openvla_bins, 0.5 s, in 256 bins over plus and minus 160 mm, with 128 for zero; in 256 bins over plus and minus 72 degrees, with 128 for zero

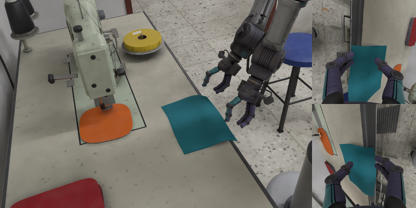R 161 -51 907, -54 75 39, 79 30 53, 38, tips 0 -25 96, 8 24 97, -8 24 97. L 198 41 783, -41 89 21, -83 -26 -50, 35, tips 0 24 96, 8 -22 97, -8 -22 96. Camera 594, -10 -76 -64

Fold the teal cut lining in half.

129 130 128 128 128 128 116 128 128 128 128 128 128 128 128 128 133 130 132 128 126 132 116 128 130 128 128 127 128 128 126 129
